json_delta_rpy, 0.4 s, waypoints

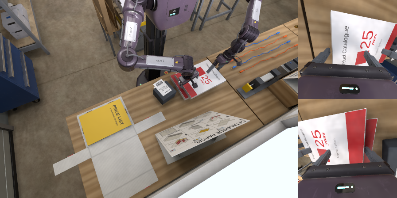R 430 -31 95, 0 37 -93, 0 -93 -37, 110. L 432 178 98, 0 -37 -93, 0 -93 37, 110. Base. Camera 733 -508 908, -36 19 -91, 47 88 1

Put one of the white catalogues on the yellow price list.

{"right": {"position": {"x": 0.4, "y": 7.8, "z": 0.3}, "rotation": {"roll": 0.2, "pitch": -0.1, "yaw": 0.1}}, "left": {"position": {"x": 0.2, "y": -7.2, "z": -0.6}, "rotation": {"roll": 0.0, "pitch": 0.0, "yaw": -0.4}}}
